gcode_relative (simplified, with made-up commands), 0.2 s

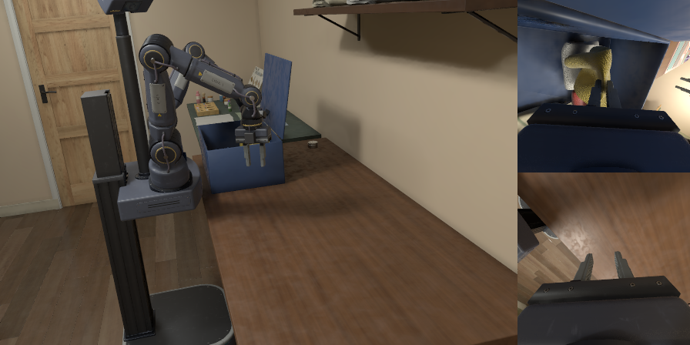R 346 -340 232, 0 -1 -100, 87 -50 0, 40. L 452 177 157, -1 -67 -74, 0 -74 67, 9. Base. Camera 67 -1773 711, 18 92 -33, 97 -22 -8

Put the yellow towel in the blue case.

T2 G91 G1 X-0.4 Y11.5 Z-9.9 A0.0 B0.0 C0.0 S5.1
